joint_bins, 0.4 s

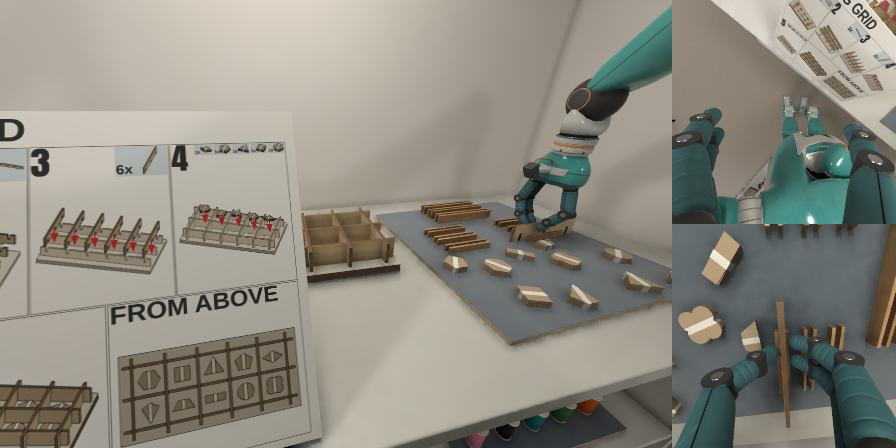R joints 77 121 -121 89 125 -39 -6, 187 -702 51, 6 -4 -100, 85 -52 8, 12, tips 0 -15 145, 12 14 147, -12 14 146. L joints 119 65 -52 107 -54 115 -8, 338 154 454, 0 0 -100, 0 -100 0, 126, tips 0 75 145, 12 -74 147, -12 -74 147. Torso joints 463. Base. Head -46 25. Camera 171 -66 264, 63 -65 -42, -72 -70 0

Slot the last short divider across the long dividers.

128 126 126 127 130 131 127 24 128 128 128 128 128 128 128 128 128 128 128 128 128 128 128 128 255 128 128 128 128 128 128 128 128 128 128 128 128 128 128 128
